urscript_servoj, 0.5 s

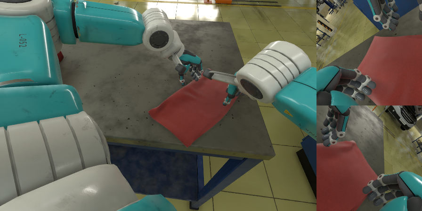R joints 93 -8 -88 76 -125 68 -111, 372 163 934, -3 13 -99, 92 39 3, 29, tips 10 11 82, 14 50 82, 3 50 83, -8 50 80, -18 52 72. L joints -20 99 16 113 87 -39 20, 352 264 922, 1 -12 -99, -98 19 -3, 28, tips 10 -12 82, 14 -50 83, 3 -50 83, -8 -50 80, -18 -52 72. Torso joints 322. Camera 92 64 1206, 39 50 -78, 79 -61 0
servoj([1.6225, -0.1373, -1.5293, 1.3239, -2.1887, 1.1916, -1.9410]) # right
rq_move(137) # right
set_thumb([0.010, 0.011, 0.082]) # right
set_index([0.014, 0.050, 0.082]) # right
set_middle([0.003, 0.050, 0.083]) # right
set_ring([-0.008, 0.050, 0.080]) # right
set_little([-0.018, 0.052, 0.072]) # right
servoj([-0.3474, 1.7293, 0.2799, 1.9695, 1.5233, -0.6774, 0.3543]) # left
rq_move(142) # left
set_thumb([0.010, -0.012, 0.082]) # left
set_index([0.014, -0.050, 0.083]) # left
set_middle([0.003, -0.050, 0.083]) # left
set_ring([-0.008, -0.050, 0.080]) # left
set_little([-0.018, -0.052, 0.072]) # left
set_torso([0.322])

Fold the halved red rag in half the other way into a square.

servoj([1.5802, -0.1857, -1.5689, 1.2781, -2.2334, 1.1567, -1.9113]) # right
rq_move(136) # right
set_thumb([0.009, 0.011, 0.082]) # right
set_middle([0.002, 0.051, 0.082]) # right
set_ring([-0.009, 0.051, 0.080]) # right
set_little([-0.019, 0.052, 0.072]) # right
servoj([-0.3514, 1.7253, 0.2514, 2.0061, 1.3441, -0.6815, 0.6209]) # left
rq_move(141) # left
set_index([0.014, -0.051, 0.083]) # left
set_middle([0.003, -0.049, 0.082]) # left
set_ring([-0.008, -0.051, 0.080]) # left
set_little([-0.018, -0.053, 0.072]) # left
